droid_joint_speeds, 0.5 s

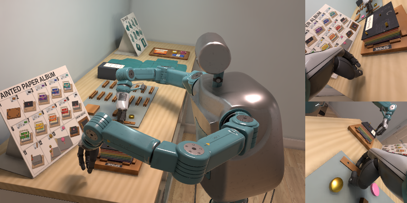R joints 74 72 -52 119 105 -69 -34, 458 -248 5, 0 0 -100, 26 97 0, 8, tips 18 30 106, 18 63 107, 6 43 72. L joints 106 46 -82 82 110 -67 -36, 614 197 48, 0 0 -100, -36 93 -1, 10, tips 15 -34 125, 21 -59 125, 4 -59 125. Torso joints 154. Base. Camera 641 1315 717, -18 -92 -35, -98 16 9

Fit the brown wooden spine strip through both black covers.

[0.05, 0.00, 0.03, 0.00, 0.03, -0.06, 0.03, 1.00, 0.000, 0.002, 0.000, 0.002, -0.003, 0.000, 0.000, 0.000, -0.008, 0.00, 0.00, 0.00, 0.00, 0.00, 0.00, 0.00, 0.90, 0.000, 0.000, 0.000, 0.000, 0.000, 0.000, 0.000, 0.000, 0.000, 0.000, 0.000, 0.000, 0.000]
